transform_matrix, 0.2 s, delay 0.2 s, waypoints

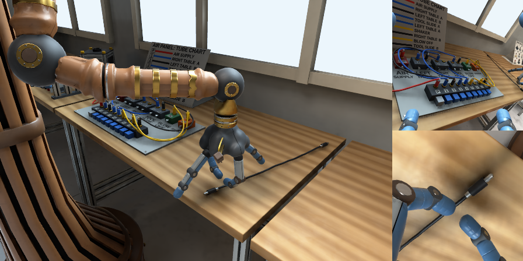R 284 -596 28, 0 0 -100, 21 98 0, 15, tips 0 -17 163, 146 0 157, 0 18 163, -146 0 157. L 122 296 245, 84 -55 2, -19 -26 95, 195, tips 0 110 179, 110 0 179, 0 -109 179, -109 0 179. Camera -220 -1006 505, 63 64 -44, 72 -70 0
right matrix: -0.977 0.212 0.003 0.284 0.212 0.977 -0.002 -0.596 -0.003 -0.001 -1.000 0.028; gripper: 0.015; thumb: 0.000 -0.017 0.163; index: 0.146 0.000 0.157; middle: 0.000 0.018 0.163; ring: -0.146 0.000 0.157
left matrix: 0.513 -0.190 0.837 0.122 0.795 -0.264 -0.547 0.296 0.325 0.946 0.015 0.245; gripper: 0.195; thumb: 0.000 0.110 0.179; index: 0.110 0.000 0.179; middle: 0.000 -0.109 0.179; ring: -0.109 0.000 0.179

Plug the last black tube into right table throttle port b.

right matrix: -0.975 0.221 0.004 0.285 0.221 0.975 0.002 -0.597 -0.004 0.003 -1.000 0.016; thumb: 0.000 -0.018 0.163; middle: 0.000 0.017 0.163
left matrix: 0.514 -0.189 0.837 0.122 0.795 -0.262 -0.547 0.296 0.323 0.946 0.015 0.245; middle: 0.000 -0.110 0.179; ring: -0.110 0.000 0.179
